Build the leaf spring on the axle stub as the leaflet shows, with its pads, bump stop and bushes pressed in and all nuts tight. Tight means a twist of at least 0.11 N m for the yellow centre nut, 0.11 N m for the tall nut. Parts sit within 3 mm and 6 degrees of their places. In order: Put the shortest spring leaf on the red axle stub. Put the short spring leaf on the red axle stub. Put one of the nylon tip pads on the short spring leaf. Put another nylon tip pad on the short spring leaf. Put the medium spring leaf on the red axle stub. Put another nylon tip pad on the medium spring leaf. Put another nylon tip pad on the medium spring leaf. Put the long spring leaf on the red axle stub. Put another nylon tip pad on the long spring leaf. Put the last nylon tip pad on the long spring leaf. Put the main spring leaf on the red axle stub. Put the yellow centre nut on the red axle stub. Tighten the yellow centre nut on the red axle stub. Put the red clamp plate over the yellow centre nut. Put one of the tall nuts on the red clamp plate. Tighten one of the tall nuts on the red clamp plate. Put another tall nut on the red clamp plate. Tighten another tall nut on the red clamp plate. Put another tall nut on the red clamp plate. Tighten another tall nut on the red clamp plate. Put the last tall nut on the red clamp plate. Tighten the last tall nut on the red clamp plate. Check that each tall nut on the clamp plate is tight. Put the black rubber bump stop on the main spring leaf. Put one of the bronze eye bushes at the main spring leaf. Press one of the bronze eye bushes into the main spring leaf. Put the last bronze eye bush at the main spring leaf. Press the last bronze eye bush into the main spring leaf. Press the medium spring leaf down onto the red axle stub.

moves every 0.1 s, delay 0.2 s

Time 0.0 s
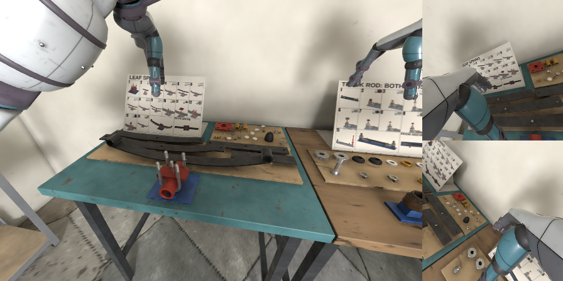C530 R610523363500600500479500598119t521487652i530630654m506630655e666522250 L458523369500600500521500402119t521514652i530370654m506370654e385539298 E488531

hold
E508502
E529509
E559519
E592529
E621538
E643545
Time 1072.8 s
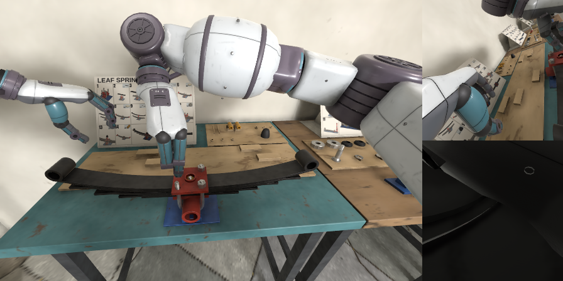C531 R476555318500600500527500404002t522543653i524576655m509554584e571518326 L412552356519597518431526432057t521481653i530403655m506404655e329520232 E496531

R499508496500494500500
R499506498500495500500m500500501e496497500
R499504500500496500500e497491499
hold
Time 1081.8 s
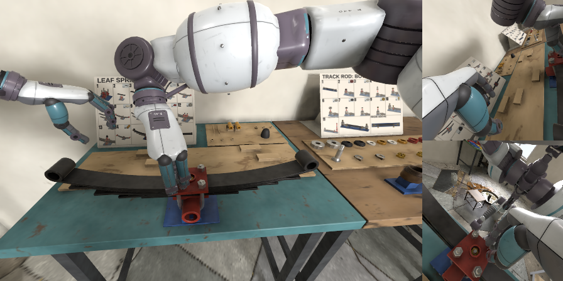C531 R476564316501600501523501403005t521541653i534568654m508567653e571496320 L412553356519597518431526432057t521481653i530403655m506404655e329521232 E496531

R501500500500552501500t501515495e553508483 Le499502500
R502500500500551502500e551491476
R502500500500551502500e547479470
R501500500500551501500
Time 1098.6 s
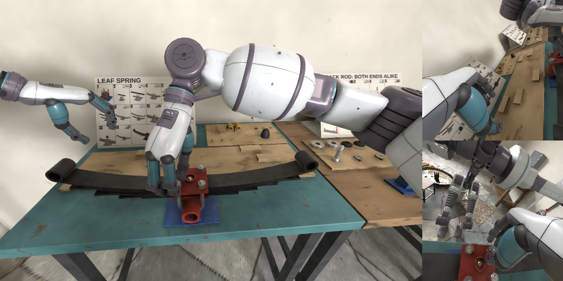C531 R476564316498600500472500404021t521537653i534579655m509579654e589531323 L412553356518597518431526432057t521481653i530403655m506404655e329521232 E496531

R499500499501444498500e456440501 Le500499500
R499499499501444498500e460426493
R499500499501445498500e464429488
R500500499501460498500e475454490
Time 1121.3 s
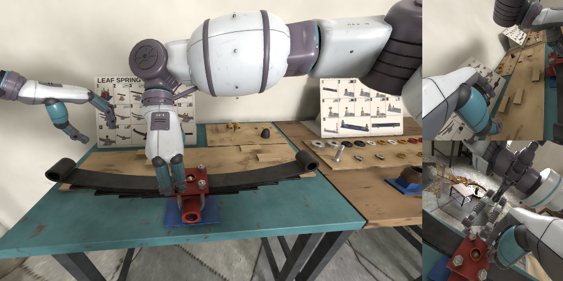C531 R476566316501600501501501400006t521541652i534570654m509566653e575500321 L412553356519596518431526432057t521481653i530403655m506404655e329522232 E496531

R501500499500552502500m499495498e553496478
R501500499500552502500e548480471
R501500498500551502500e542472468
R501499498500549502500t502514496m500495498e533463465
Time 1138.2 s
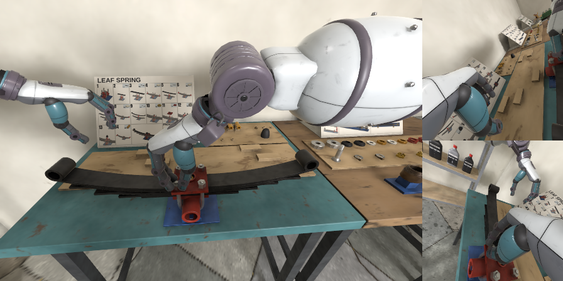C531 R477565316500600500408500540006t521546654i534569655m509577654e616511306 L412553356519596518431526432057t521481653i530403655m506404655e329521232 E496531

hold
R498501503
R498501502500505500500
R498501502500511500500
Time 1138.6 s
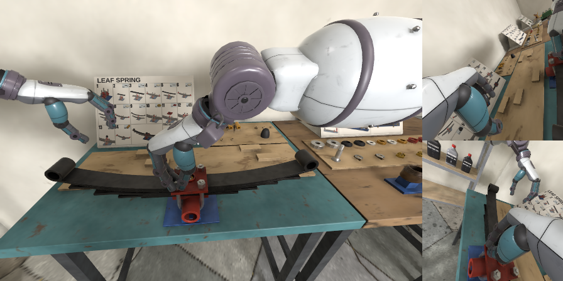C531 R477565316500600500409500540000t520549653i533565654m508571652e616511306 L412553356519597518431526432057t521481653i530403655m506404655e328521232 E496531

R498501502500515500500
R498501502500516499500
R498501503500512499500
R498501503
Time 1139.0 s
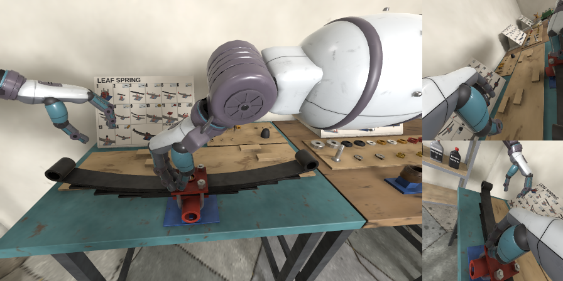C531 R477565316499600500416499555000t519550653i533564653m508572653e615509306 L412553356519596519431526432057t521481653i530403655m506404655e328521232 E496531

R498501503500502500500t509529488m500490495
hold
hold
hold
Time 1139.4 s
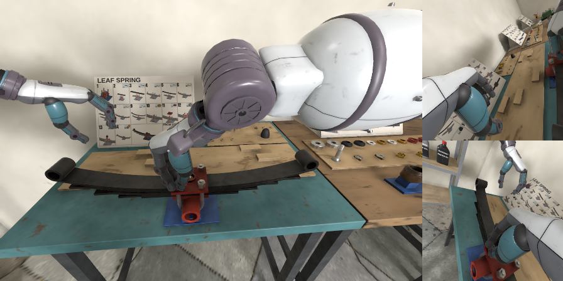C531 R476565315499600500421499561000t517550652i533563653m509572653e613507307 L412553356519597519431526432057t521481653i530403655m506404655e328521232 E496531

R498501503t507529488i498490496
hold
hold
hold
hold
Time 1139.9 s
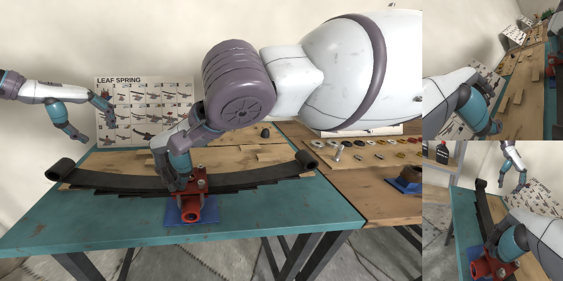C531 R477565316499600500421500562000t516551652i533560652m509571652e613507307 L412553356519597519431526432057t521481653i530403655m506404655e328521232 E496531

hold
hold
Ri498496498m499490496
hold
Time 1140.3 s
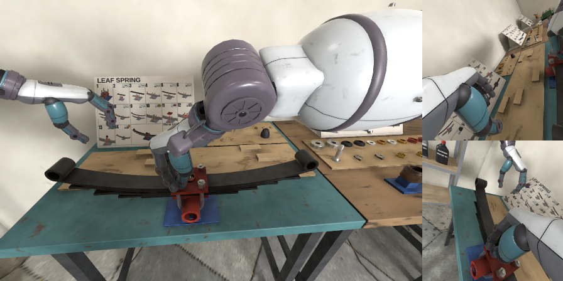C531 R477565315499600500421500562000t514553651i532557651m508572652e613507307 L412552356519596519431526432057t521481653i530403655m506404655e328521232 E496531

hold
Rt506514495i499498499m500495498
Rt501500500i501500500m501500500
Rt501499500m500501500
Rt501499500i501503501
Rt502499500i501505501m500502500
Ri501506501m500502500
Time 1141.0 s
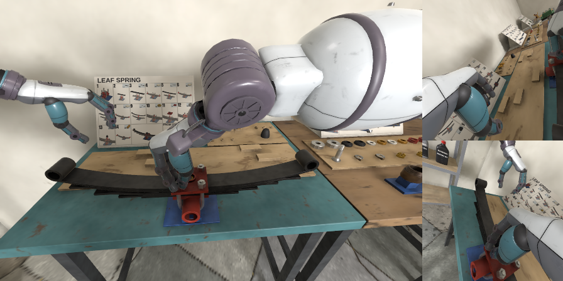C531 R476565316499600500421500562000t513549652i533556651m509572652e613507307 L412553356519596518431526432057t521481653i530403655m506404655e329521232 E496531

Rt504495500i501512502m500506501
Rt507490500i501519502m500510501
Rt508486500i500522502m501512501
Rt505491501i499516502m501508501
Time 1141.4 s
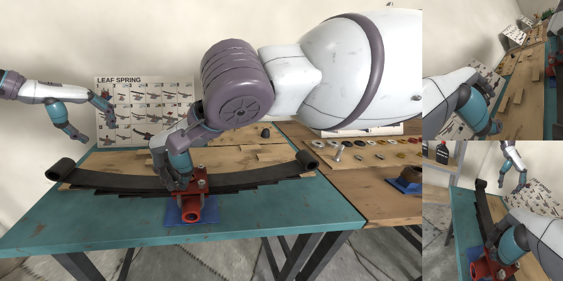C531 R476565316499600500421500561006t515545652i534565652m508577653e613507307 L412553356519596518431526432057t521481653i530403655m506404655e329521232 E496531

Rt502496501i500506502m500503501
Ri500502501m500500501
Ri500498500m500496500
R501500500i500498500m500495500
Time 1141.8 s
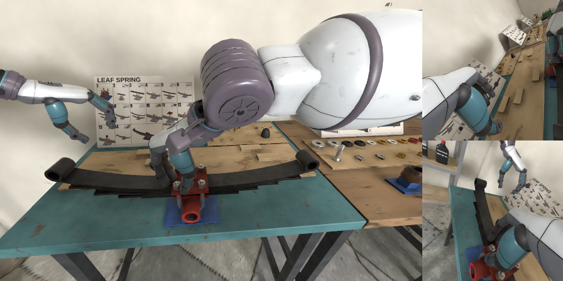C531 R476565316499600500421500561030t521534653i534583655m509587654e613507307 L412553356519597518431526432057t521481653i530403655m506404655e329521232 E496531

R501499500t500504499m500499499
R500498500t500501500m500499500
R500497499m500499500
hold
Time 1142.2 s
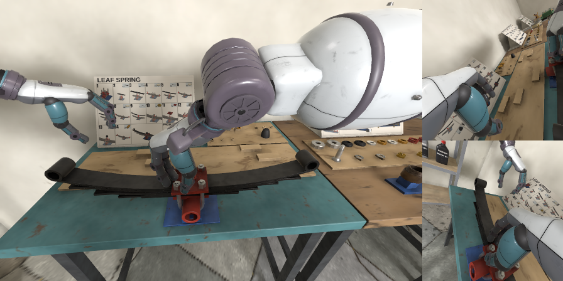C531 R476565316500600500421500561026t521536653i534581655m509583654e613507306 L412553356519597518431526432057t521481653i530403655m506404655e329521232 E496531

Rt500499500
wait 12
Rt500501500i500498500m500498500
Rt501503500m500499500
Rt501500500i500499500
R499500500t500501500m500499500
R499499500500494500500e501499499
R500499501500481499500
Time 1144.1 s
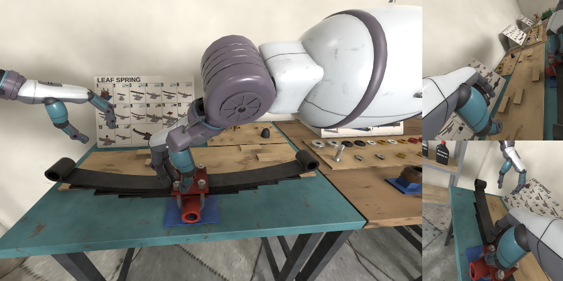C531 R476564316500600500421500561023t522536653i534579655m509581654e613507306 L412553356519597518431526432057t521481653i530403655m506404655e329521232 E496531

R501499501500469500500
R501500501500464500500
R500500501500462501500e500524506 Le500501500
R499501501499462500500
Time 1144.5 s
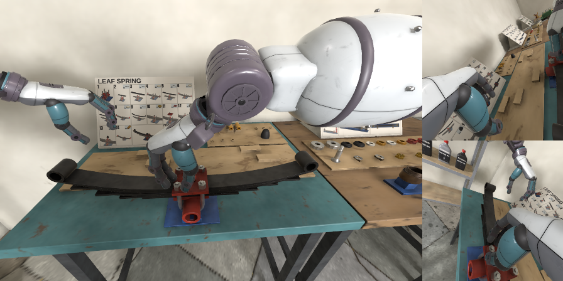C531 R476565316501600500408501540022t521537653i534580655m509580654e615511307 L412554356519596519431526432057t521481653i530403655m506404655e329522232 E496531

R499501500499460500500
R499501500499458500500e476528519
R499502500499455500500
R498502501499451499500e460523524
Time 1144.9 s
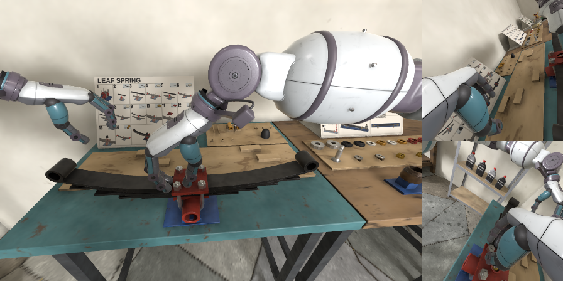C531 R476565316500600501401500486022t521537653i534580655m509580654e613521310 L412553356519597518431526432057t521481653i530403655m506404655e329521232 E496531

R498503501499454499500t499499500
R498502501499472499500
R500502500
hold
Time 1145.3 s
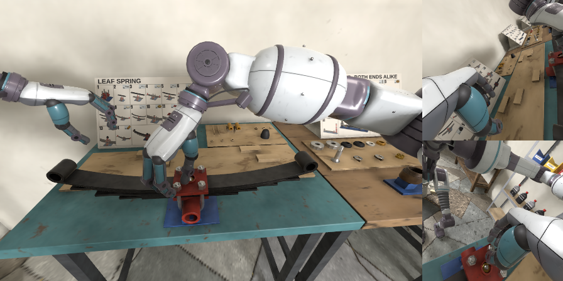C531 R476566316499600501431500428021t522538653i534580655m509580654e599532319 L412554356519597519431526432057t521481653i530403655m506404655e329521232 E496531

hold
Rt500497501i500499500
Rt500501501i500495500m500497500
Rt500502501i500494500m500496500
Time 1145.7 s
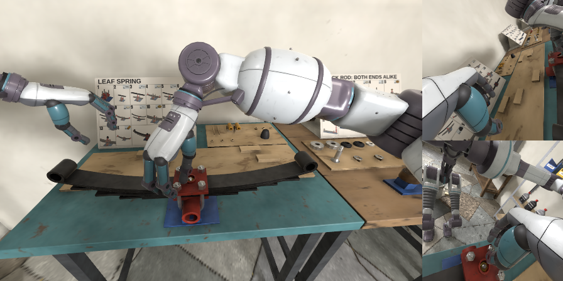C531 R476566316500600500437500422020t521539652i534580655m509580654e596533321 L412554356519597518431526432057t521481653i530403655m506404655e329522232 E496531

Rt500503501i500494500m500496501
Rt500504500i500494500m500496500
Rt500505500m500495500
Rt500502499i500498499m500499499
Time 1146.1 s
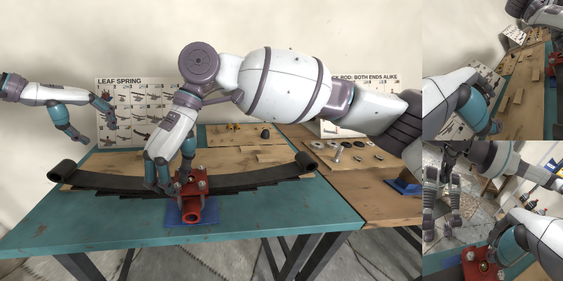C531 R476566316500600500437500422014t521541653i534574655m509576654e596533321 L412554356519596518431526432057t521481653i530403655m506404655e329522232 E496531

Rt501506498i499497499m500497499
Rt501510497i499495498m500495498
hold
hold
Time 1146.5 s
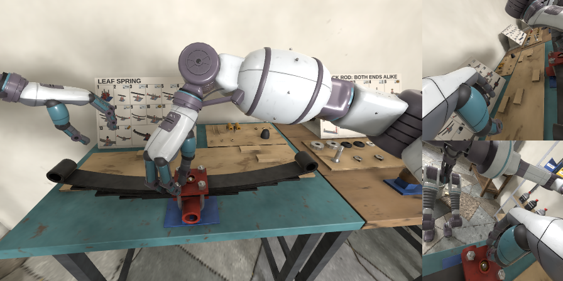C531 R476567316500600500437500422006t521545653i533570654m509572654e596533321 L412554356519597518431526432057t521481653i530403655m506404655e329522232 E496531

Rm500499500
Rt501509497m499498499
Rt501510497i499497499m499497499
Rt501511497i499496499
R499500499500508500500e507494497
R500500499500521500500t501511497
R500500499500531500500t501510497
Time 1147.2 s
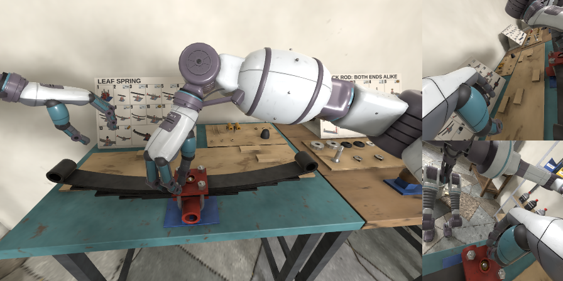C531 R476567316500600500437500422001t521547652i533568654m508569653e596533320 L412554356519597518431526432057t521481653i530403655m506404655e329522232 E496531

R500500499500534500500t502509497e529485484
R499500499500534501500t502507498i500498499
R499500499500533501500t503505499i500499500m501498499
R499500500500533501500t505506499i500501501m500496499e519478484
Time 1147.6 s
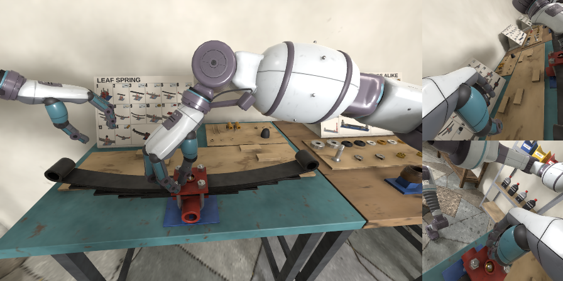C531 R476565316501600500413501451000t519547652i533566653m508570654e606527315 L412553356519597518431526432057t521481653i530403655m506404655e328521232 E496531

R499500499500532501500t503506498m500498499
R499500499501530501500t503505499i499500500m500499500
R499500500501530501500t503504499m500501500e507478490
R499501500500530500500m500499500
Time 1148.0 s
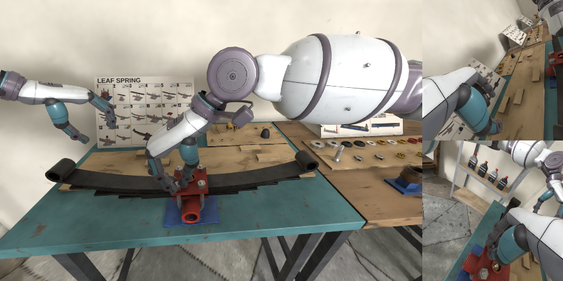C531 R476566316501600499400501497002t519546653i534567654m509570654e614519309 L412553356519596519431526433057t521481653i530403655m506404655e329521232 E496531

R500501499500530500500e498476494
R500501500501530500500t501505499i500499500
R499501500501530500500t501504499
R499501501501530500500
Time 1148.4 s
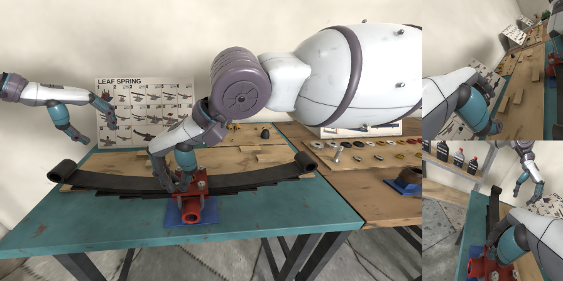C531 R476566316500600499408501539002t521546653i533567654m509570654e615510306 L412554356519597518431526432057t521481653i530403655m506404655e328522232 E496531

R500501501501530499500e479480506
R499501501501523499500t501503500
Ri500501500
Ri500501500
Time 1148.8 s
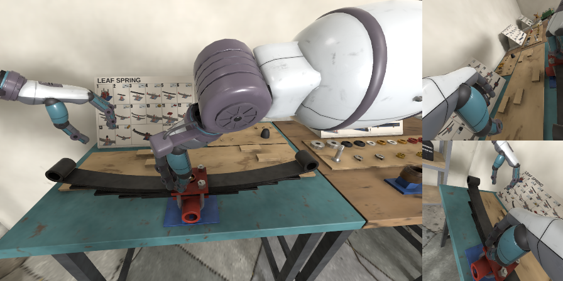C531 R476566316499600499433500575002t520546653i534567655m508570654e610502307 L412553356519597518431526432057t521481653i530403655m506404655e328521232 E496531

Rt502504499i500502500
Ri500499500
Rt501503499
R500501501500500500500
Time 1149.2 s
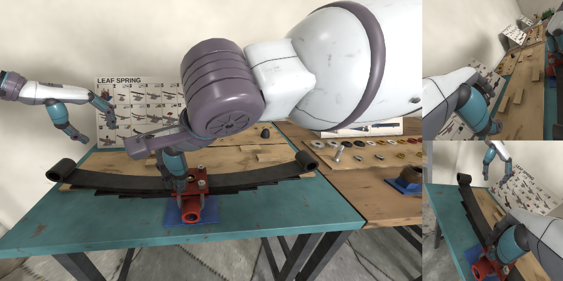C531 R476566316500600500441500581004t520545654i534569655m509570654e607500308 L412553356519597518431526432057t521481653i530403655m506404655e329521232 E496531

hold
hold
Rt501503499i499501499
Rt501502500i499500500
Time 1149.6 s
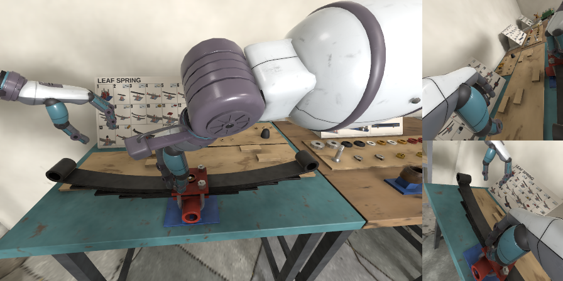C531 R476566316500600500441500580004t520544654i534568655m509570654e608500308 L412553356519596518431526432057t521481653i530403655m506404655e329521232 E496531

Rt500501500i500501500
Rt501500500m500501500
Rt500499500i500502500m500502500
Rt501498500i500503500m500503500
Rm500503500
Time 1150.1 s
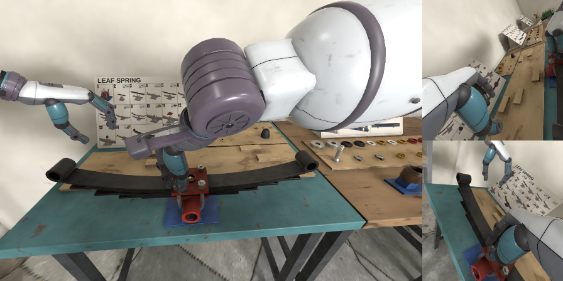C531 R476566316500600500441500580006t520543654i534569655m509570654e608500308 L412553356519597518431526432057t521481653i530403655m506404655e329521232 E496531

Rt501496500i500505500m500505500
Rt501494499i500508499m500508500
Rt501494499
Ri500505500
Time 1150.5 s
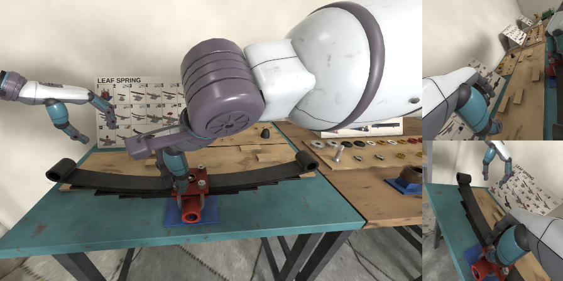C531 R476566316500600500441500580012t520541654i534573655m509574654e608500308 L412553356519597518431526432057t521481653i530403655m506404655e329521232 E496531

Rt500498500
hold
hold
R500499500
hold
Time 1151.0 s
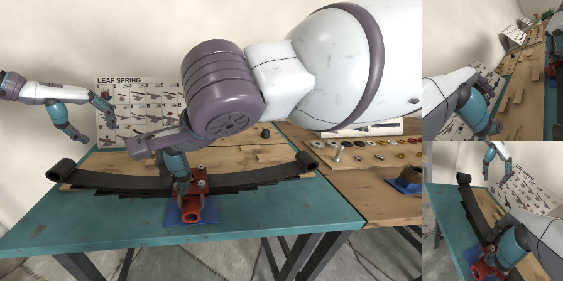C531 R476566316500600500441500580025t521535653i534581655m509580654e608500308 L412553356519597518431526432057t521481653i530403655m506404655e329521232 E496531

R499498499
R499498499500495500500
R500498500500480500500e514510495
R501499501500468500500
